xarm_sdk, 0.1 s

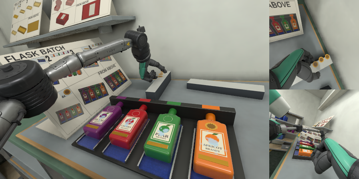R 444 -164 130, -18 70 -69, 33 71 62, 0, tips 21 44 80, 17 47 124, 6 44 75, -10 40 67, -22 39 60. L 783 224 73, 53 -58 -62, -16 -78 60, 26, tips 15 -19 125, 15 -76 125, 6 -44 74, -10 -40 66, -21 -39 60. Base. Head 29 7. Camera 244 44 274, 78 47 -42, 45 -88 -17
right.set_servo_cartesian([444.1, -163.5, 129.7, 137.9, -21.2, 172.8])
right.set_gripper_position(0)
right.move_thumb(20.7, 44.1, 80.5)
right.move_index(17.4, 47.5, 124.1)
right.move_middle(6.2, 43.7, 74.6)
right.move_ring(-9.6, 40.2, 66.5)
right.move_little(-22.2, 38.8, 59.5)
left.set_servo_cartesian([782.9, 224.3, 72.6, 135.7, -30.4, 14.7])
left.set_gripper_position(230)
left.move_thumb(14.6, -18.6, 124.5)
left.move_index(15.4, -75.5, 125.3)
left.move_middle(6.3, -43.7, 74.3)
left.move_ring(-9.5, -40.3, 66.3)
left.move_little(-21.3, -39.2, 59.9)
base.move(0.0, 0.0, 0.0)
head.move(28.6, 7.0)

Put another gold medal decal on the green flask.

right.set_servo_cartesian([444.1, -163.5, 129.6, 137.9, -21.2, 172.7])
right.move_thumb(21.2, 44.9, 80.9)
right.move_index(17.7, 46.8, 124.4)
right.move_middle(6.0, 43.1, 74.6)
right.move_ring(-9.6, 40.0, 67.3)
right.move_little(-22.1, 38.9, 59.6)
left.set_servo_cartesian([783.2, 224.2, 74.0, 135.7, -30.4, 14.7])
left.set_gripper_position(228)
left.move_thumb(14.4, -19.4, 124.2)
left.move_index(15.4, -75.6, 125.3)
left.move_middle(6.3, -43.5, 73.6)
left.move_ring(-9.5, -40.3, 66.4)
left.move_little(-21.1, -39.2, 60.0)
base.move(-0.2, 0.0, 0.0)
